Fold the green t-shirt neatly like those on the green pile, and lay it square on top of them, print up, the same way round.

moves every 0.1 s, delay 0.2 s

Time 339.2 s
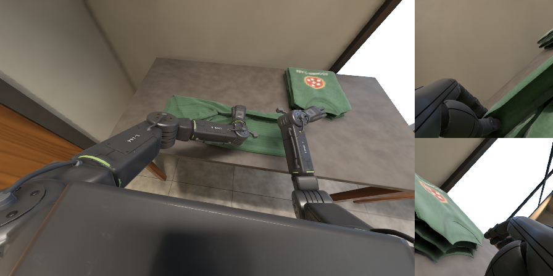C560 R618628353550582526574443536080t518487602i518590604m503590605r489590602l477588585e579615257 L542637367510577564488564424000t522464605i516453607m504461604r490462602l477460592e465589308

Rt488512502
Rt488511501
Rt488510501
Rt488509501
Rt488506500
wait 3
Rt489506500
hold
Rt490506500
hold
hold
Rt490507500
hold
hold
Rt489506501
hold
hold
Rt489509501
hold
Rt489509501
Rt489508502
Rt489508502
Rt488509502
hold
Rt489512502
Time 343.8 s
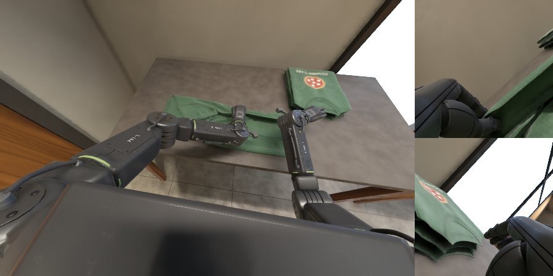C560 R618628353550582526574443536080t518488602i518590604m503590605r489590602l477588585e579615257 L542637367510577564488564424000t522464605i516453607m504461604r490462602l477460592e465589308

Rt488508501
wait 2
Rt488508501
hold
Rt488508501
hold
Rt488508501
Rt487509501
hold
Rt490511503i500496501m500499500r500499500l500499501
R502499498499497499500t495510503i500490501m500493500r500493500l500495503
R502500499499494500500t496511503i500492501m500488500r500488500l500491505
R500501499499491500500t495506502i500494500m500488500r500489500l500492504
R499501499499489501500i500495500m500495500r500496500l500496502
R498501499498487501500t493513504i500499500m500501500r500495500l500496502
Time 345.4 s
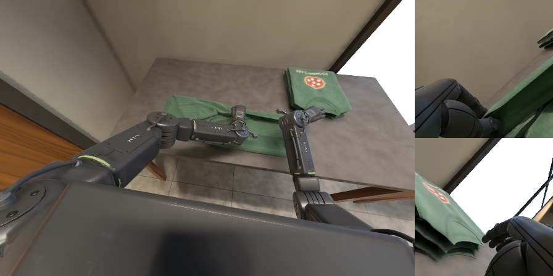C560 R618628353549583527573444539080t520484601i518580605m503580605r489580602l477581589e580615256 L542637367510577564488564424000t522464605i516453607m504461604r490462602l477460592e465589308

R498501499498485502500t493526506i500495501m500499500
R497501500498484502500t492510503i500498500m500499500r500498500l500498501
R496501500498483502500t492522505i500488500m500492500r500496500l500496501
R496501500498482502500t491512502i500498500m500498500r500499500l500499500
R495501500497481502500t492529502i500492500m500494500r500497500l500497500
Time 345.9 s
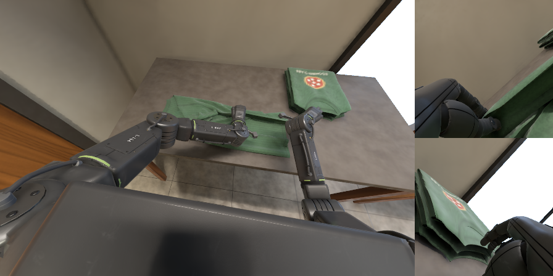C560 R616629353539586534566448555072t522490603i518574606m503577605r489574602l477576591e584615250 L541637367510577564488564424000t522464605i516453607m504461604r490462602l477460592e465589308

R496502500497481502500t490505501i500497500m500498500r500501500l500501500
R495501500497481501500t491518501i500488498m500493499r500495500l500496500
R495501500497480501500t488498498i500509500m500505500r500504500l500502500
R493502500496480502500t486499497i500512500l500504499
R493503500496480502500t484495496l500505499
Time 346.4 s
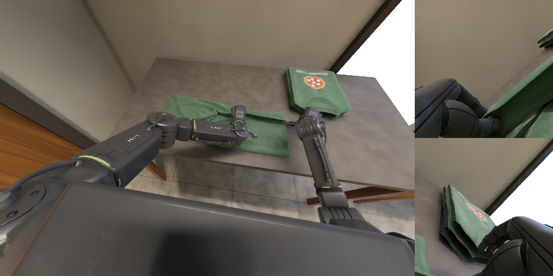C560 R613630354526588539550453573046t523506607i518562605m503569605r489570602l477572592e593612245 L541637367510577564488564424000t522464605i516453607m504462604r490462602l477460592e465589308

R493503499496481502500t484499497
R493502499496481501500t485501498
R493502498496481501500
R493501498496482501500t488502499
R493501498496483501500t489502499
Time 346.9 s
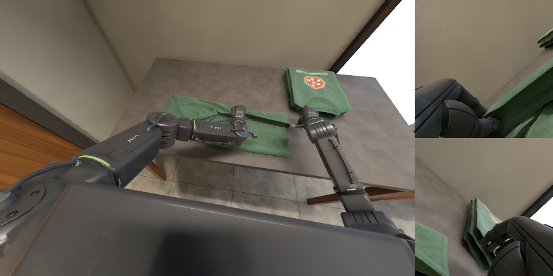C560 R609632355512591539528459587061t514502603i518576605m503576605r489576602l476577591e604605242 L541637367510577564488564424000t522464605i516453607m504462604r490462602l477460592e464589308

R494501498497484500500
R494501498497485500500
R494501497497487500500t491498500
R495501498497489500500t492498500
R496500498498492500500t493498500
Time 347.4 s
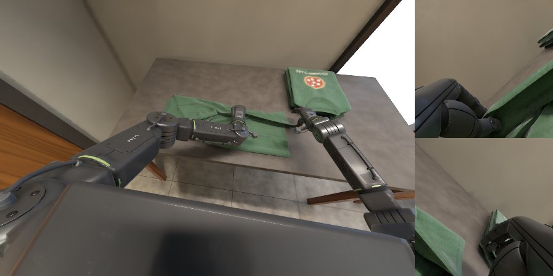C560 R605633354502593536506464593057t510505603i518576605m503576605r489576602l476577591e612596242 L541637367510577564488564424000t522464605i516453607m504462604r490462602l477460592e464589308

Rt494498499
Rt495498499
Rt495497499
Rt496496499
Rt496495499
Rt498500500i500499500m500499500r500499500l500499500
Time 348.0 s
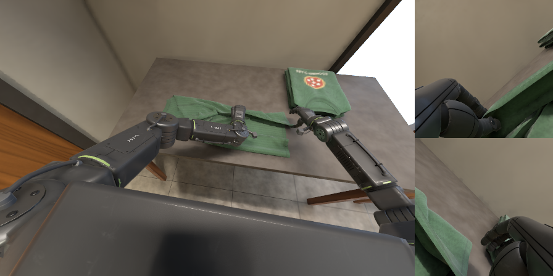C560 R604634354499594534499466594056t511507604i518576605m503576605r489576602l476577591e615591243 L541637367510577564488564424000t521464605i516453607m504462604r490462602l477460592e464589308

Rt500504501i500495500m500495500r500495500l500495501
Rt500504501l500494501
Rt499504500i500495500m500495500r500495500l500494500
Rt498503500i500495500m500495500r500495500l500496500
Rt497503500i500495500m500495500r500495500l500496500
Rt497503500i500495500m500495500r500495500l500495500
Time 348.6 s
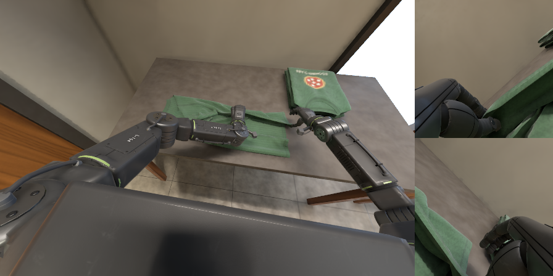C560 R604634354499594534499466594044t516513605i518570605m503570605r489570602l477569592e615591243 L541637367510577564488564424000t521464605i516453607m504462604r490462602l477460592e464589308

Rt497503500i500495500m500495500r500495500
Rt497503500i500495500m500495500r500495500l500496500
Rt497503500i500495500m500495500r500495500l500495500
Rt497504500i500495500m500495500r500495500l500495500
Rt497504500i500495500m500494500r500494500l500495500
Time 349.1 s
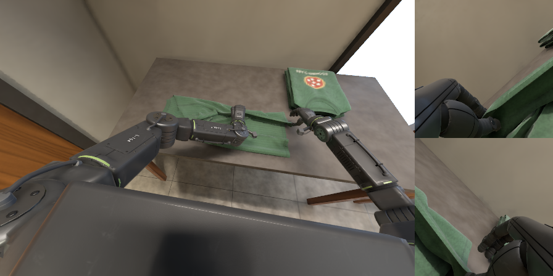C560 R604634354499594534498466594029t516520605i518562605m503562605r489562602l477563592e615591243 L541637367510577564488564424000t521464605i516453607m504462604r490462602l477460592e464589308

Rt497504500i500495500m500494500r500494500l500495500
Rt497504500i500495500m500494500r500494500l500495500
Rt497504500i500495500m500494500r500494500l500494500
Rt497504500i500495500m500494500r500494500l501494500
Rt497504500i500494500m500494500r500494500l501494500
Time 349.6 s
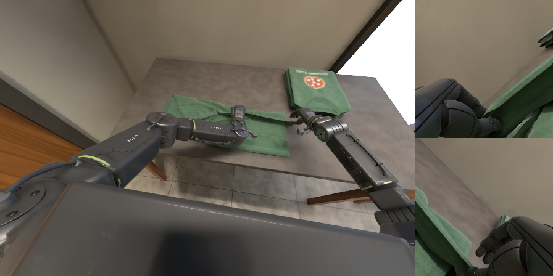C560 R604634354499594534498466594013t516527605i518554605m503553606r489553602l476555592e615591243 L541637367510577564488564424000t521464605i516453607m504462604r490462602l477460592e464589308

Rt497504500i500494500m500494500r500494500l500494500
Rt497504500i500494500m500494500r500494500l500494500
Rt497504500i500494500m500494500r500494500l500494500
Rt497504500i500494499m500494499r500494499l500494500
Rt497505500i500493498m500495499
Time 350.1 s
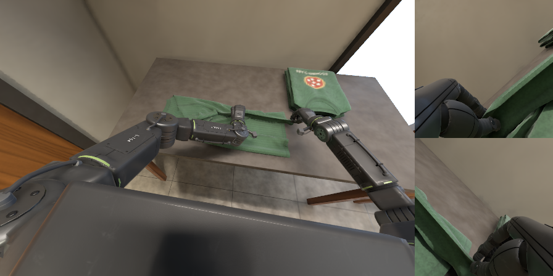C560 R604634354499594534498466594000t515534605i518546606m503544606r489544603l477545592e615591243 L541637367510577564488564424000t521464605i516453607m504462604r490462602l477460592e464589308

Rt498507499i500496499m500499500
Rt500520491i498488495m501496497r500499500
Rt502535482i497479490m501491495
Rt504542474i497474486m501489494
Rt504540475
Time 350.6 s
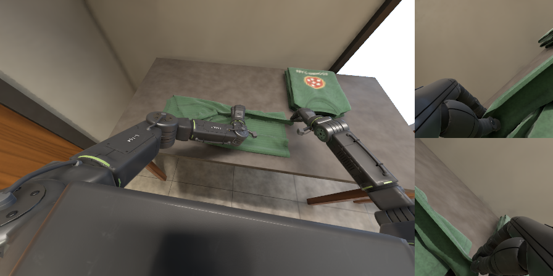C560 R604634354499594534498466594000t514537605i517544606m504537604r489539602l476540592e615591243 L541637367510577564488564424000t521464605i516453607m504462604r490462602l477460592e464589308

Rt505531478
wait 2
Rt506528480
Ri496478488m500497498
Rt503515491i498487494m499506502r499508502l497507502
Rt501488502i500510501m498529507r497524503l496521503
Rt501463504i502529500m499540505r500532501l499530500
Rt502457504i501534500m499540505r500524499l503527497
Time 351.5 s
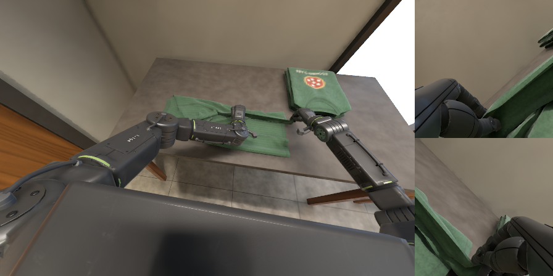C560 R604634354499594534498466594000t512548602i518543606m504533602r489540603l476542593e615591243 L541637367510577564488564424000t521464605i516453607m504462604r490462602l477460592e464589308

Rt499454500i499524498m500526500r502511498
Rt495466495i499508498m501509498r502508498l502507498
Rt492475494r501505499l501505498
Rt490483495
Rt489491497
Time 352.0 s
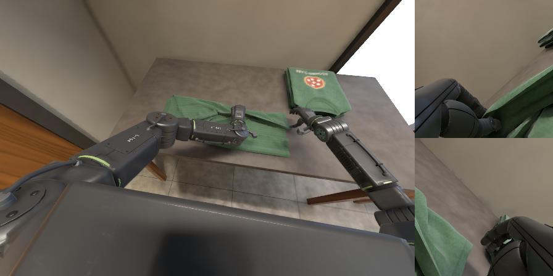C560 R604634354499594534499466594060t521502604i518576605m503574605r489572603l476574592e615591243 L541637367510577564488564424000t521464605i516453607m504462604r490462602l477460592e464589308

R500499498500499499500t489496498
Rt496507502
Rt500512504
Rt502512504
hold
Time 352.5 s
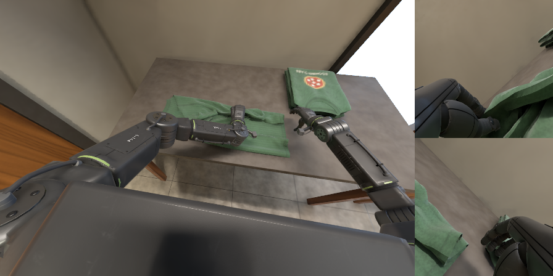C560 R604634354499594534498466594072t510491600i518576605m504575605r489576602l478574592e615591243 L541637367510577564488564424000t520463605i516453607m504462604r490462602l477460592e464589308

hold
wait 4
Rt500501500i500498500m500499500l499501500
R498498496501501500500t500506500i500493500m500495500r500495500l499496500 L498497501
R496496494502501500500 L497494503499500500500
R494494491503502500500t500506500i500495500m500495500r500495500 L495491504
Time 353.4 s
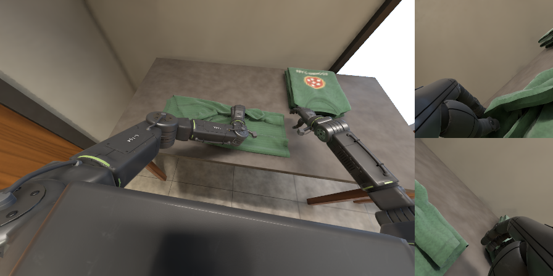C560 R604634354499594534498466594060t512503604i518575605m504575605r489576602l477575592e615591243 L541637367510577564488564424000t520463605i516453607m504462604r490462602l477460592e464589308

R492493490504502500500t500504500i500497500m500499500r500497500e500503489 L495489505499500500500
R490492489505503500500t501516499i500491500m500496500 L494488506498500500500
R490492488505503500500t500504500i500498500m500499500 L493487506
R488493488505503500500t500497500i500502500m500499500 L493486507498500500500
R487493488505503499500 L494485507498500500500
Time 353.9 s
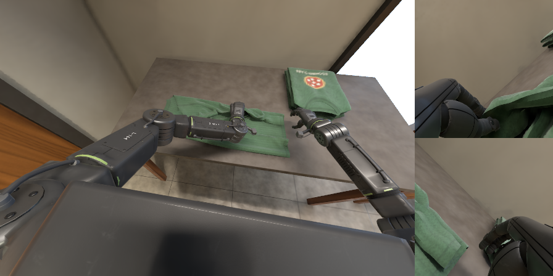C560 R602632351500592539501461592042t513513604i518566605m504569605r489569602l477571592e615592239 L539633369510578562488563423000t520463605i516453607m504462604r490462602l477460592e462587310

R486495489506503499500 L494485508498500500500
R486497490506504499500 L494485508498500500500
R486499491506504500500 L494485509498500500500
R486500491506504500500 L493486509497500501500
R485500492506504499500 L493487508497500501500
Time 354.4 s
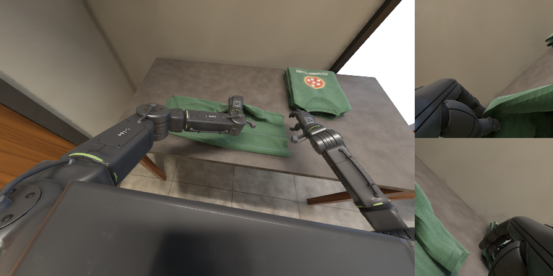C560 R597629346503589546505454589044t512511604i518567605m504568605r489569602l477571592e611599232 L537627373510580560488560421000t520463605i516453607m504462604r490462602l477460592e459584312

R486500493506504499500 L494487507497500500500e496488506
R486499495505504499500 L495488507497500500500
R486499496505504499500 L495490507
R487500498504503499500 L496491507498500500500
R489499498503503500500 L496492505498500500500
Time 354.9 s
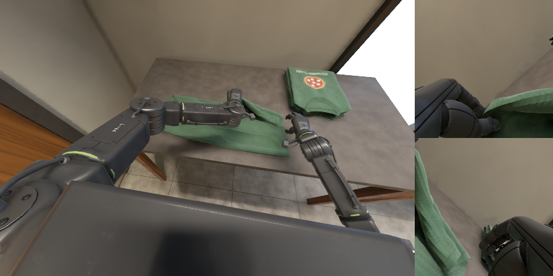C560 R592629343506584553510446584045t513510604i518568605m504568605r489569602l477571592e602608227 L535622377509582556487557419000t520463605i516453607m504462604r490462602l477460592e456580315

R493499499502501500500
R496499499
hold
hold
hold
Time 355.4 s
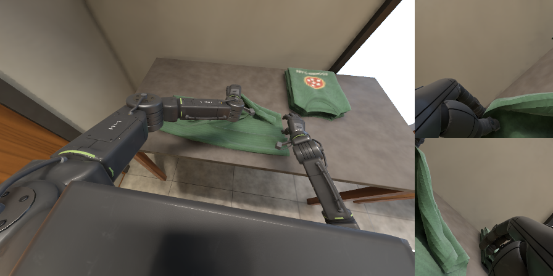C560 R588629343508582557513443581045t513510604i518568605m504568605r489569602l477571592e596612225 L534620379509584554487555417000t520463605i516453607m504462604r490462602l477460592e455578316

hold
R498499503498500500500
R496499507495500501500
R495499511493500501500
R494498513491500501500
R494499515489500501500
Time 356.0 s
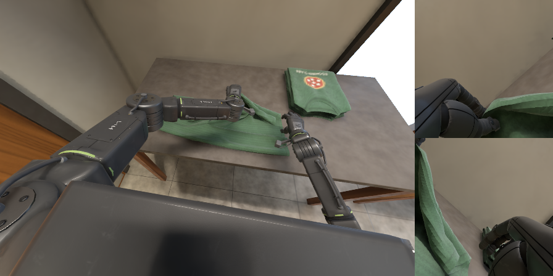C560 R587629345508584554513446583045t513510604i518568605m504568605r489569602l477571592e596612227 L534620379509584554487555417000t520463605i516453607m504462604r490462602l477460592e455578316

R494499516488500502500
R494499517488500502500
R494500518488500502500
R494500519487500502500
R494501519486500502500
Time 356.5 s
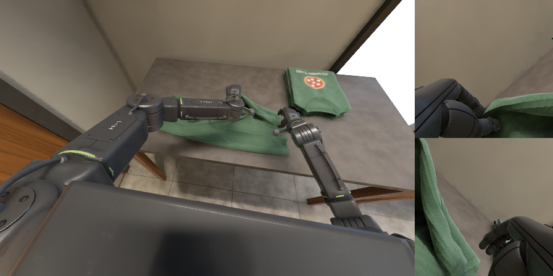C560 R585630351506592539514461591045t512510604i518568605m504568605r489569602l477571592e599609239 L534620379509584554487555417000t520463605i516453607m504462604r490462602l477460592e455578316

R494501518487500502500
R494502517487500502500
R493504516488500502500
R494507515489500502500
R495510511492500501500
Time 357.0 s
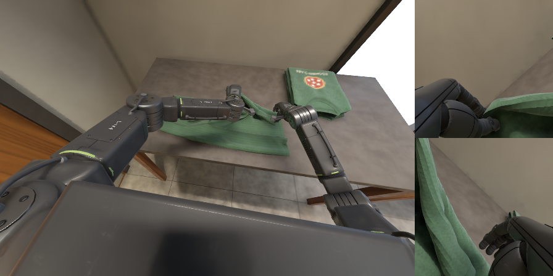C560 R583632359503598519515480597045t512510604i518568605m504568605r489569602l477571592e597606254 L534620379509584554487555417000t520463605i516453607m504462604r490462602l477460592e455578315

R497512506494500501500
R498514501
R499516499
R499512499
hold
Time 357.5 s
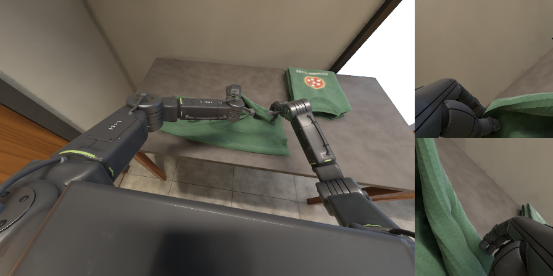C560 R581637362501600509515491598045t512510604i518568605m504568605r489569602l477571592e594604262 L534620379509584554487555417000t520463605i516453607m504462604r490462602l477460592e455578315

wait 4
Rt500501500i500499500m500499500r500499500l500499500
Rt500505500i500495500m500495500r500495500l500495500
hold
Rt500505500i500495500m500495500r500495500l500495500
Rt500504500i500496500m500495500r500495500l500495500
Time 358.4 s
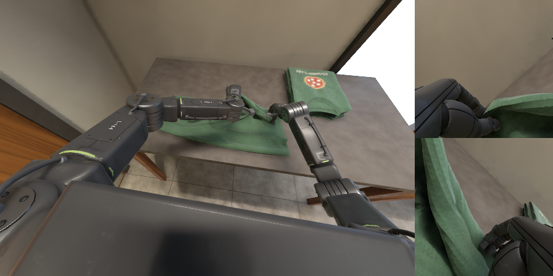C560 R581640362501600509515491598042t513512604i518566605m504567605r489567602l477569592e593605262 L534620379509584554487555417000t520463605i516453607m504462604r490462602l477460592e455578315

Rt500504500i500496500m500495500r500494500l500495500
Rt500504500i500496500m500495500r500494500l500495500
Rt500504500i500496500m500495500r500494500l500495500
Rt500504500i500496500m500495500r500494500l501495500
Rt500504500i500496500m500495500r500494500l501495500
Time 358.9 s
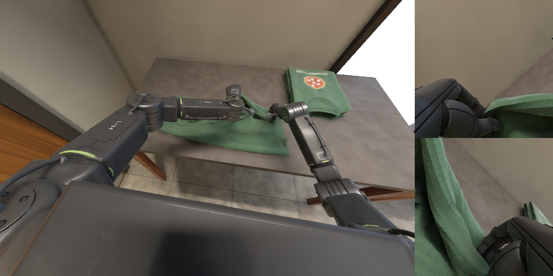C560 R581640362501600509515491598027t513518604i518559605m504558605r489558602l476560592e593605262 L534620379509584554487555417000t520463605i516453607m504462604r490462602l477460592e455578315

Rt500504500i500496500m500495500r500494500l500495500
Rt500504500i500496500m500495500r500494500l500495500
Rt500504500i500496500m500495500r500494500l500495500
Rt500505500i500496500m500495500r500494500l500495500
Rt500505500i500496500m500495500r500494499l500495500
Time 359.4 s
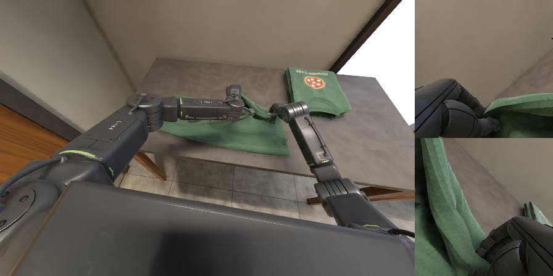C560 R581640362501600509515491598015t513524605i518553605m504551605r489549603l477552592e593605262 L534620379509584554487555417000t520463605i516453607m504462604r490462602l477460592e455578315

R500498500t500505500i500496500m500495500r500494499l500495500
R501495502502500499500t500505500i500495500m500495500r500495500l500495500
R502491504504500499500t500505500i500495500m500495500l500494500e504496502
R503488506505500499500t500506500i500495500m500494500e504496502
R504487507506500499500t500508499i500494499
